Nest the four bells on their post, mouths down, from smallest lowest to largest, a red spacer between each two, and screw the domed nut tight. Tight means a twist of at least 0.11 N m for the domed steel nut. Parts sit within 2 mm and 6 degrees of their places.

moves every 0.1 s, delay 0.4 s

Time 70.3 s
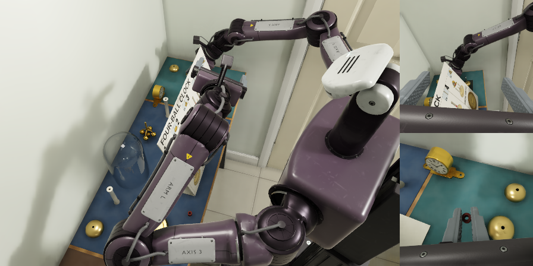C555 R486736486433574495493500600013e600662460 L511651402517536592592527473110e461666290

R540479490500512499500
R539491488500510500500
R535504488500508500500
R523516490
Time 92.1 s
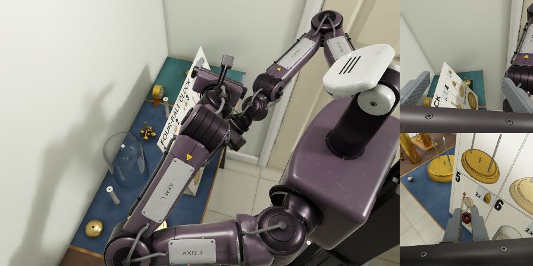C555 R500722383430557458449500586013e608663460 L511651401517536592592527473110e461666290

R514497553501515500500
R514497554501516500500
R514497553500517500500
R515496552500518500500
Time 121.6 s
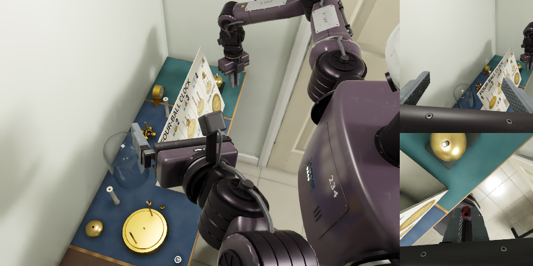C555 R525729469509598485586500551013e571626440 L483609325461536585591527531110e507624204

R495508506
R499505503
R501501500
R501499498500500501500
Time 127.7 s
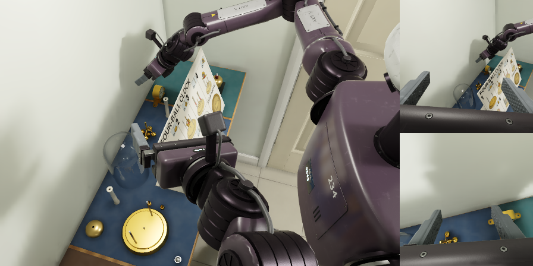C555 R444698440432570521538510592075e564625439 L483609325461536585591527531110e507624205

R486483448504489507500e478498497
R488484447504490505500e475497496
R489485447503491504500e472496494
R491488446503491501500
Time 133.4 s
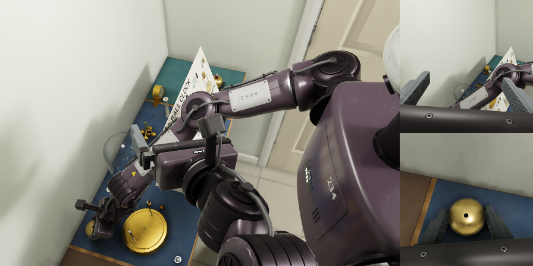C555 R409754328444583499499500600056e500654367 L483609324461536585591527531110e507624205

R504481502
R503486501
R502493500
R501497501
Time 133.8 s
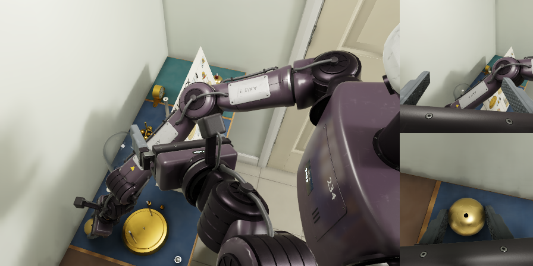C555 R410746328444583499499500600056e498649373 L483609324461536585591527531110e507624205

hold
hold
R503487502
R506473504
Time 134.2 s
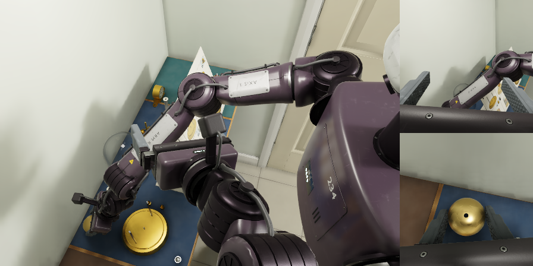C555 R410743328444583499499500600056e498647375 L483609324461536585591527531110e507624205

R507460508
R509452511500500501500
R510449516500500502500
R512450520500500502500e506472530
R513452524500500503500
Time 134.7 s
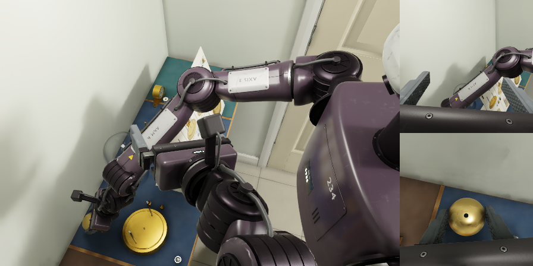C555 R412735329444583499499500600056e497641382 L483609324461536585591527531110e507624205

R514454528500500504500
R515457532500500505500
R516460535500500505500
R518464539500501506500
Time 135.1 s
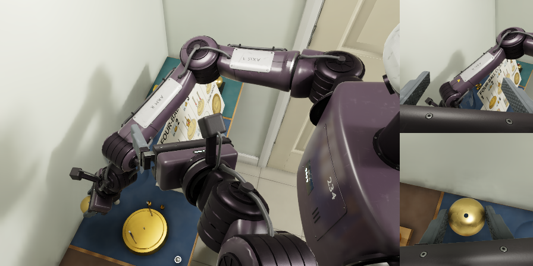C555 R416713337441581499498500600056e501628397 L483609324461536585591527531110e507624205

R520468543500501506500
R521474544500500506500
R521479545500500506500e544497535
R521484548500500506500e551500532
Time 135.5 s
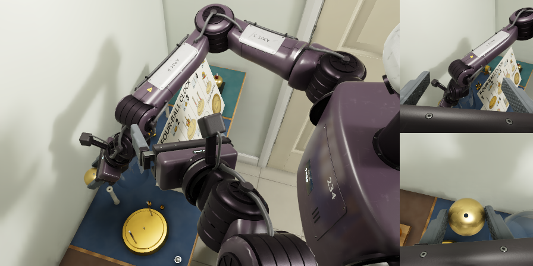C555 R424693354434575499499500600056e512621414 L483609324461536585591527531110e507624205

R521485549500500506500e553503529
R521489548500499505500
R521491547500499505500
R523493547500499505500
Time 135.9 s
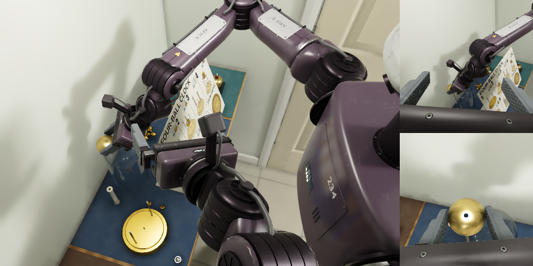C555 R432684371428570499499500600056e533620431 L483609325461536585591527531110e507624205

R524493547500498504500
R524494548500498502500
R525494548500498501500
R524495548500497501500e541508495
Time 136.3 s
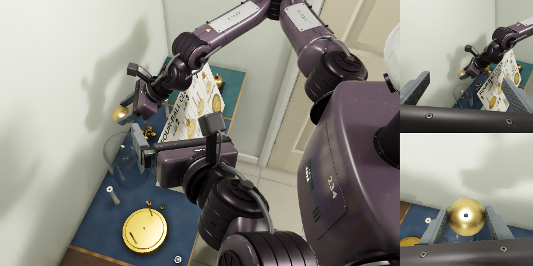C555 R443680396422563498497500600056e560624439 L483609325461536585591527531110e507624205

R524496547500497500500e534508494
R526497547500498498500e529507493
R528497547500498497500
R528494545500497497500
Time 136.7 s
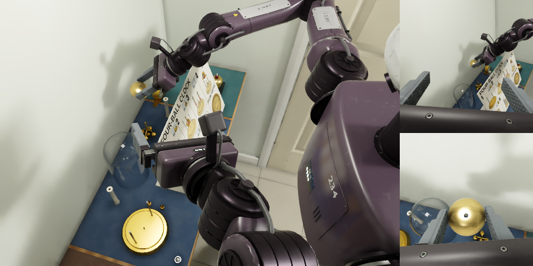C555 R453678418421561495493500600056e582627438 L483609325461536585591527531110e507624205

R528492544501497496500
R529490543501497495500
R531490542501498495500e504498500
R533490542501498495500e502497501
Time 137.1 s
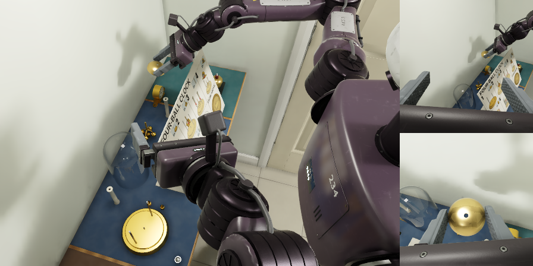C555 R464677436423563492490501599056e594629435 L483609325461536585591527531110e507624204

R534490542501497494500e497493502
R536493539501497493500e494492502
R538501536502497493500
R538516529502497494500
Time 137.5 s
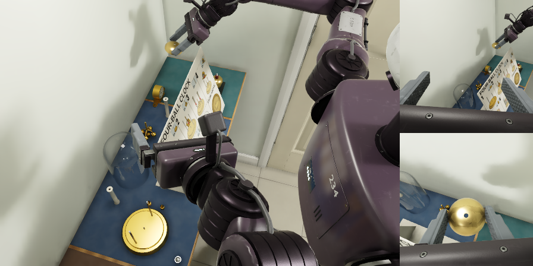C555 R477673456428569489486500599056e597628434 L483609325461536585591527531110e507624204

R536531521501498494500
R531542514501498494500
R525548509502497495500
R520550504502498496500e499505500
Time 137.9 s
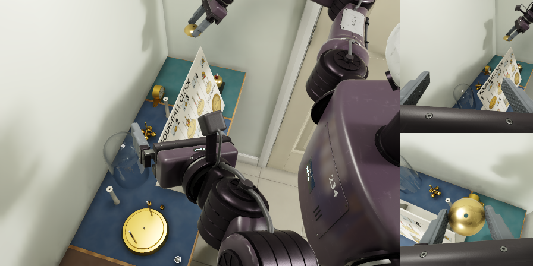C555 R495674474436576487480500598056e597624434 L483609325461536585591527531110e507624204

R517550502501498496500e495508503
R515551501501498497500e492507503
R512552500501498498500e489508503
R508549499
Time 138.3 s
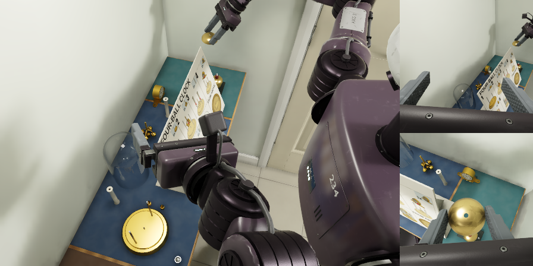C555 R506692479442581486477500597056e598624434 L483609325461536585591527531110e507624204

R504545499501499500500
R503535498
R502525499
R501519499
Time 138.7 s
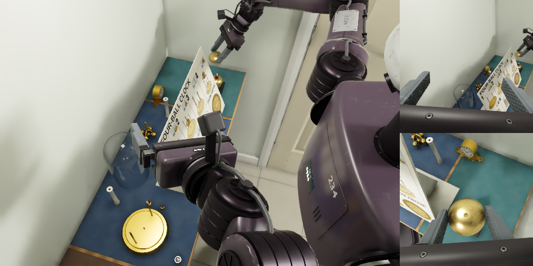C555 R511716480446583485474501597056e593628435 L483609325461536585591527531110e507624204

R501515499
R501508500
hold
hold
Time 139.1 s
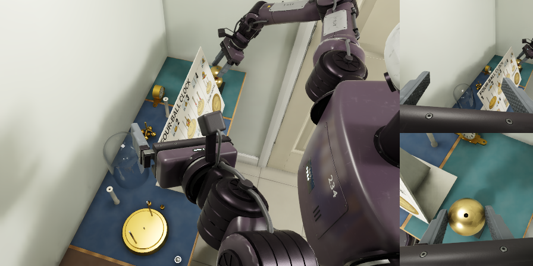C555 R512731480446583485473500596056e588630437 L483609325461536585591527531110e507624204

hold
R502498498
hold
hold
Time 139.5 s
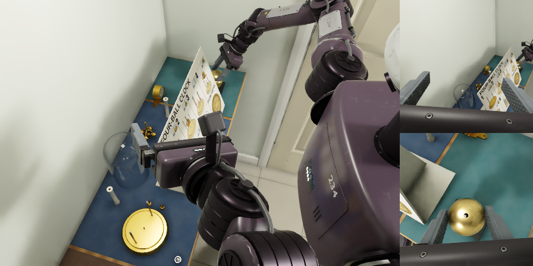C555 R512735480446583485473500596056e586630437 L483609325461536585591527531110e507624204

hold
R502499498
hold
hold
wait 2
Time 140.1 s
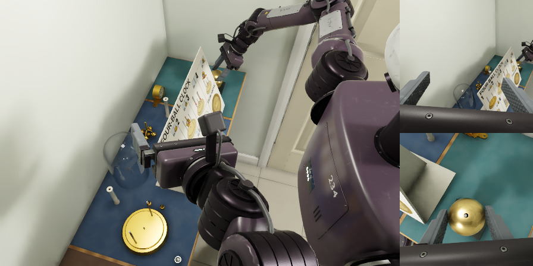C555 R512735480446583485473500596056e587630437 L483609325461536585591527531110e507624204

hold
R501498498
R501497497
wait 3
R500503499
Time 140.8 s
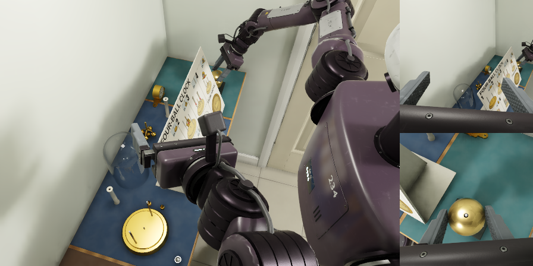C555 R512735479446583485473500596056e587630437 L483609325461536585591527531110e507624204

R500507499
R500504499
hold
hold
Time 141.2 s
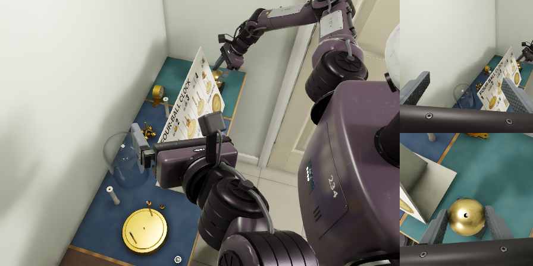C555 R512735479446583485473500596056e587631437 L483609325461536585591527531110e507624204

R501498498
hold
R501499498
R501502498
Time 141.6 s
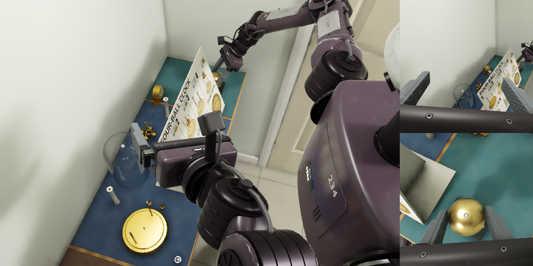C555 R512737479446583485473500596056e586631437 L483609325461536585591527531110e507624204

R501504498
R501503498
hold
hold
hold
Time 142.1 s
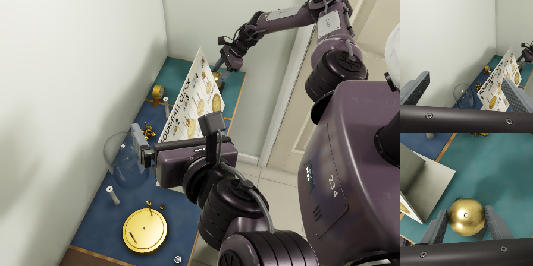C555 R512738479446583485473500596056e585631437 L483609325461536585591527531110e507624204

R501500498500499500519
R501499498
Re495495501
R502497498
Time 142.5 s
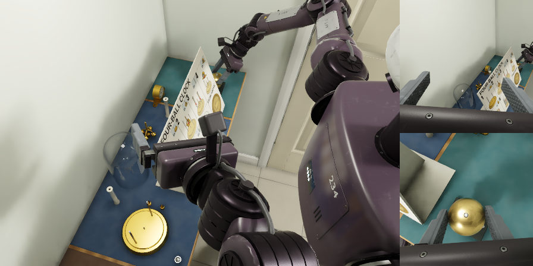C555 R512738479446583485473500596056e585631438 L483609325461536585591527531110e507624204

R507489498
R512480498
R517474498
R518471495499501499500
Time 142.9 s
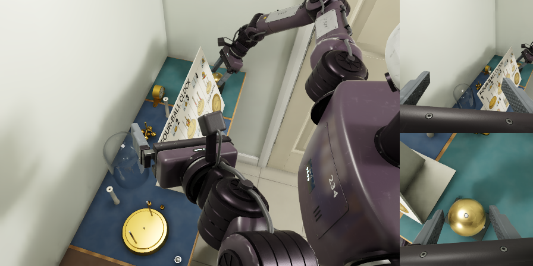C555 R512738479446583485472500596075e584630438 L483609325461536585591527531110e507624204

R517468484500502497500
R514466473501502495500
R508471462501502494500e531488486
R502480454500502494500e524495487
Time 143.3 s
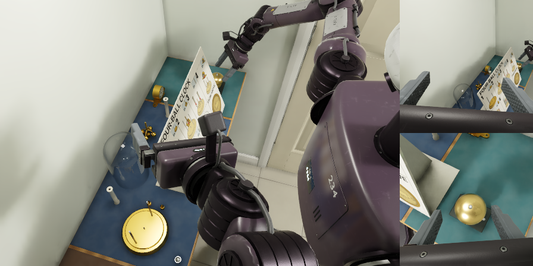C555 R518728478447583485473500596075e594626435 L483609325461536585591527531110e507624204

R496487449500503494500
R492493447501503493500
R491496448501503493500e502498499
R490496449500503493500e498503502
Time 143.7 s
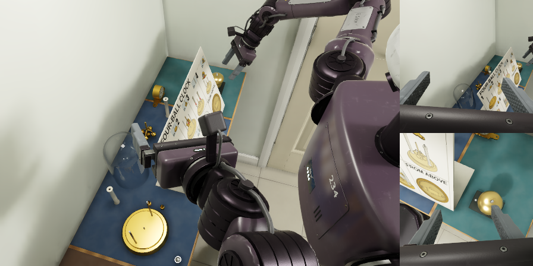C555 R522716463453588488477501597075e608620428 L483609325461536585591527531110e507624204

R490498449500503493500
R491500448501504493500
R490500449501504493500
R490502449501503493500e468507517
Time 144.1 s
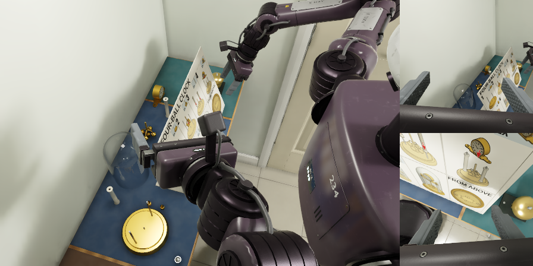C555 R517714440462592491482502598075e610619427 L483609325461536585591527531110e507624205

R491504448501503493500e461509517
R491505448501503493500e450508518
R493507446501504493500
R492506446501504493500
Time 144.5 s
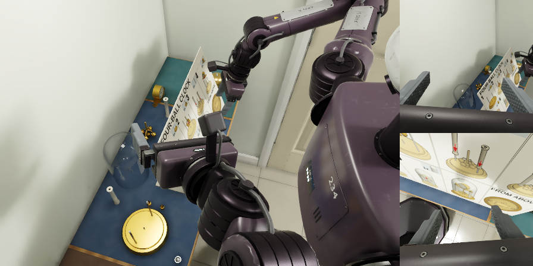C555 R513714417473596495488502599075e600621432 L483609325461536585591527531110e507624205

R491507446501503492500
R490507446501503492500
R490506447501503493500e417509484
R492506448501503493500e422507475
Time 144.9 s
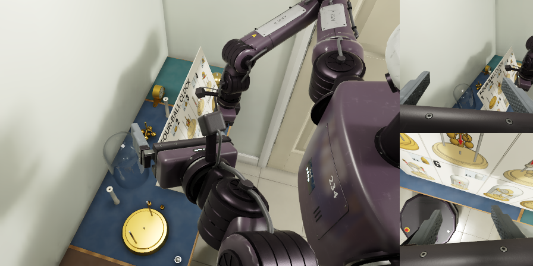C555 R508717394483598498494501600075e575624439 L483609325461536585591527531110e507624205

R491505449501502495500e431508469
R491505449500501497500e439504463
R487507448e443497459
R483509449500500499500e449499455
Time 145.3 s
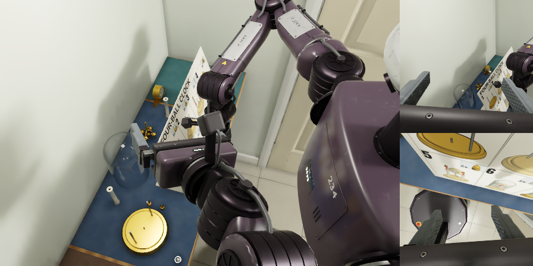C555 R502721369495600500498500600075e539629433 L483609325461536585591527531110e507624205

R481511450e458507454
R481512452499500499500e467509455
R481512453499500499500
R481513453500500499500
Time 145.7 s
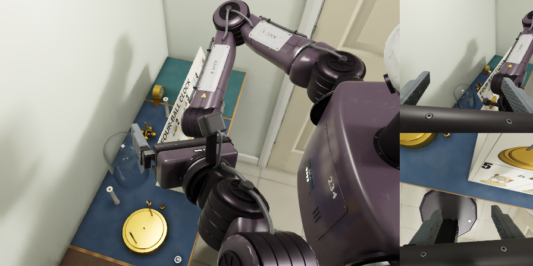C555 R497724349498600500499500600075e514630416 L483609325461536585591527531110e507624205

R483513452
R484513453
R484515456
R485516461
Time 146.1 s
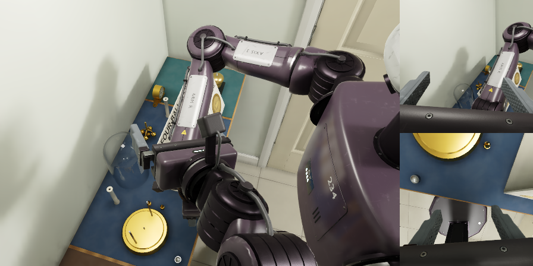C555 R487730328500600500499500600075e500634394 L483609324461536585591527531110e507624205

R490514473
R495511485
R498506495
hold
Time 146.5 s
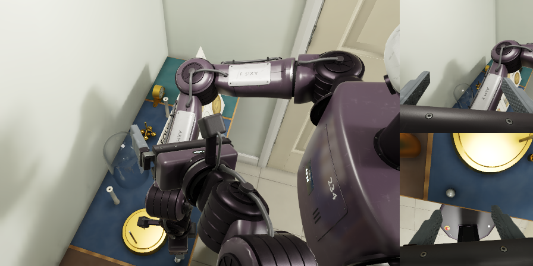C555 R479737308500600500499500600075e496640373 L483609324461536585591527531110e507624205

hold
hold
hold
hold
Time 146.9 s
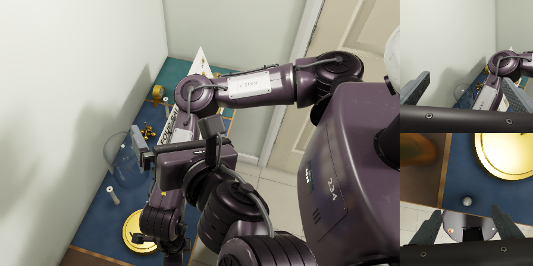C555 R478741304500600500499500600075e496642369 L483609324461536585591527531110e507624205

R501499502
R501500503
hold
hold
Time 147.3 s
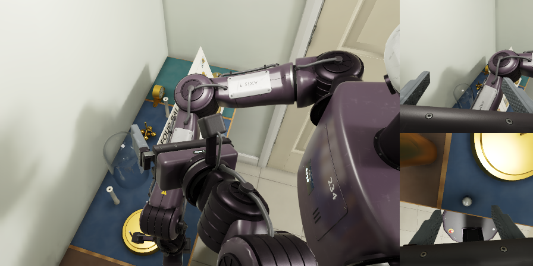C555 R478741304500600500499500600075e496642369 L483609324461536585591527531110e507624205

hold
R502505501500500500460
R503512501500500500460
R503515501500500500460
R502515501500500500464
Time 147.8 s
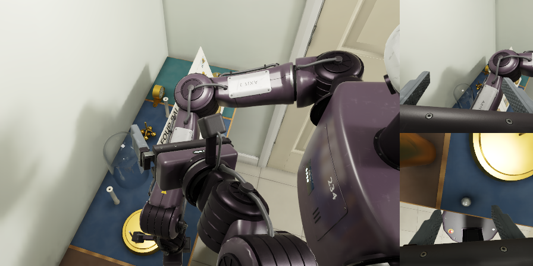C555 R478741304500600500499500600075e496642369 L483609324461536585591527531110e507624205

R502516501
R502517501
R501517500
R501515500
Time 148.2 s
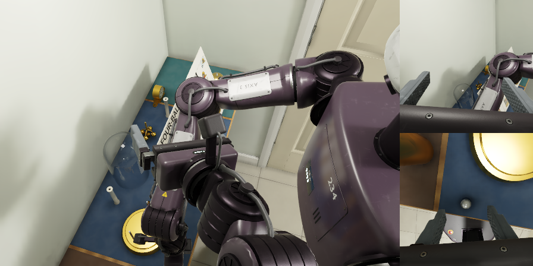C555 R478746304500600500499500600048e497645368 L483609324461536585591527531110e507624205

R501509501
hold
hold
hold
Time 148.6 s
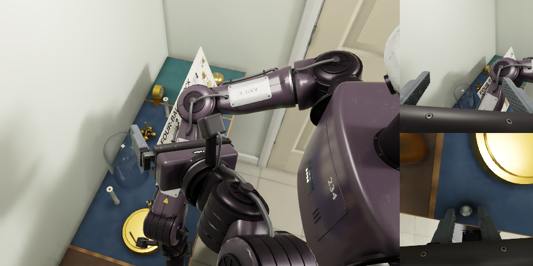C555 R478754304500600500499500600034e498649365 L483609324461536585591527531110e507624205

hold
hold
R501499501499500500476
hold
hold
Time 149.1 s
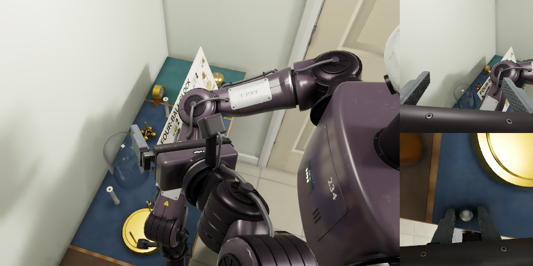C555 R478755304500600500499500600034e498650365 L483609324461536585591527531110e507624205

hold
hold
hold
R501496500
R501489500
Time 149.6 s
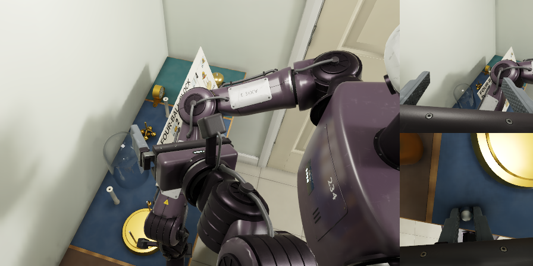C555 R478755304500600500499500600019e498650366 L483609324461536585591527531110e507624205

R501483501
R502479501
R502480501
R500483501
R501490501
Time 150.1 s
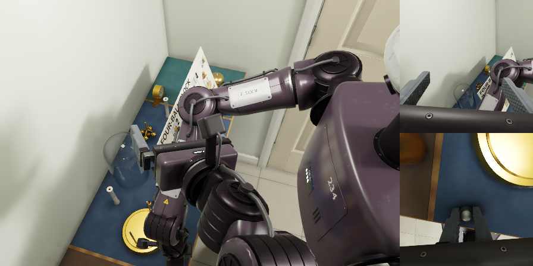C555 R478752304500600499499501600019e497648367 L483609324461536585591527531110e507624205

R501495501
Re498495496
hold
hold
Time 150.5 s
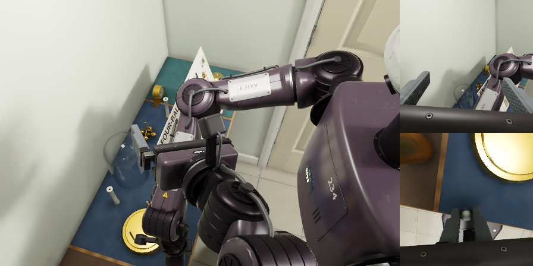C555 R478745304500600499499501600019e496644369 L483609324461536585591527531110e507624205

hold
R504491510500499500500
R507483520
R510477532500500501500
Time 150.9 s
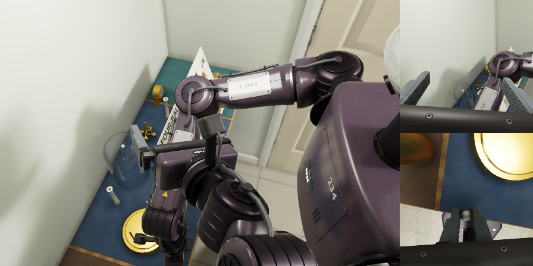C555 R478744304500600500499500600019e496643368 L483609324461536585591527531110e507624205

R513474543500499501500
R514474548500499502500
R513476548500499503500
R512478549500499504500
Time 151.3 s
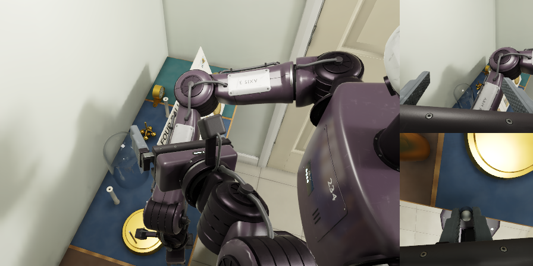C555 R481738312499600500498500600019e496639378 L483609324461536585591527531110e507624205

R512480549500499505500
R512481550500499506500
R512482551500499507500
R513485552500499507500
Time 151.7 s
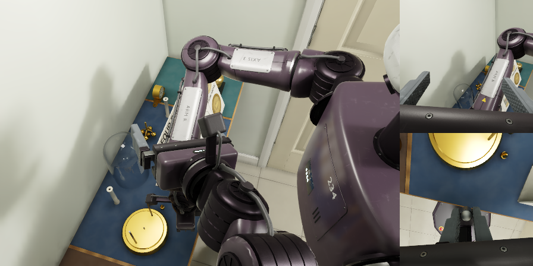C555 R486728330495600499497501600019e503632401 L483609324461536585591527531110e507624205

R513489552500499506500
R512493553500499505500
R511495555500499505500
R511497554500499504500
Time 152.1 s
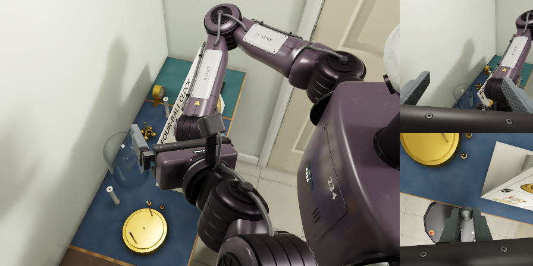C555 R491720353485599499495501600019e522627424 L483609324461536585591527531110e507624205

R513498553500499503500
R514499552500499502500
R514500552501499501500e560502498
R516501551501499499500
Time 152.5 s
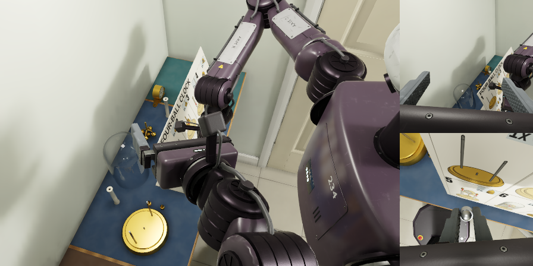C555 R496717377477597498494501600019e554626438 L483609325461536585591527531110e507624205

R518502550500499498500
R521503550501499496500
R522502550501499495500
R523501550501499494500e517499495
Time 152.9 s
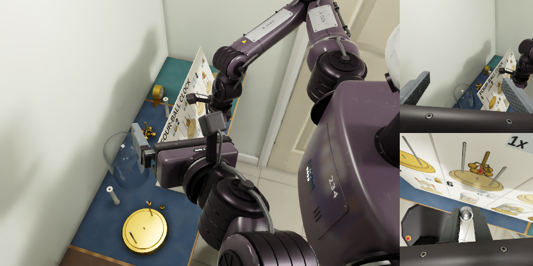C555 R502717400475597498492500600019e582626438 L483609325461536585591527531110e507624205

R525501551501499494500e513501495
R525500551501499494500e506499498
R524499550501499493500e501496499
R523500549502499493500e495498502
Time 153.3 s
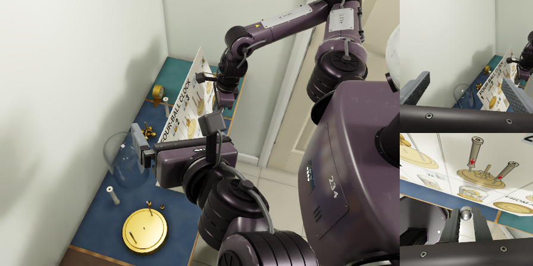C555 R511719423481598498490501600019e595626435 L483609325461536585591527531110e507624205

R521500549502499494500e492498504
R518501550501499495500
R512501549501499496500
R500506548501499497500
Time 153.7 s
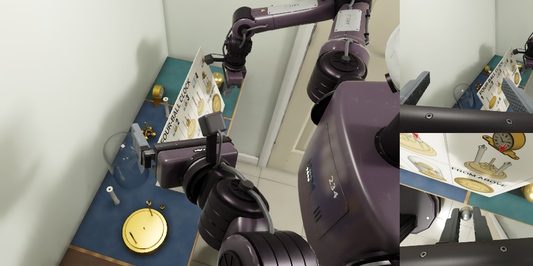C555 R523719449492600499488501599019e597625434 L483609325461536585591527531110e507624205

R486512544501499498500
R476517531
R473519516
R480517505
